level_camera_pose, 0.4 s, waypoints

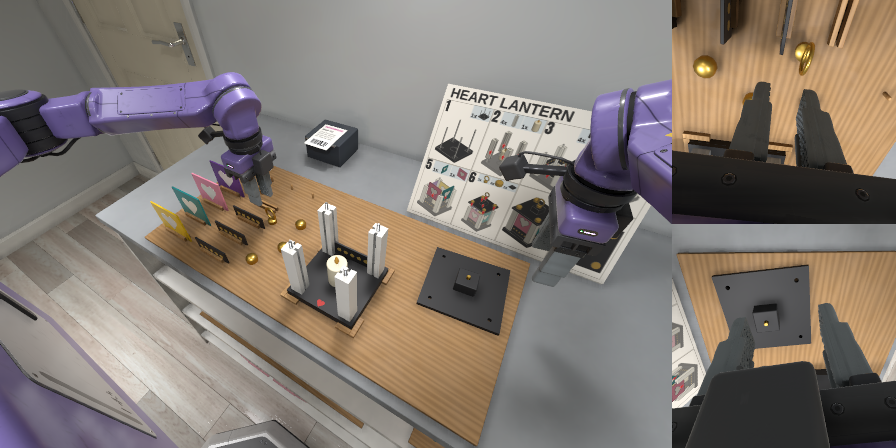R 283 389 284, 0 100 0, -38 0 -92, 55. L -186 458 529, 1 100 0, 54 -1 84, 24. Base. Camera 580, -4 73 69, 100 5 0
R571597321500600500462500408055 L454614382501600500554499584024 B500500500

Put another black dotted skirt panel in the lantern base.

L438628391500600500554500584024
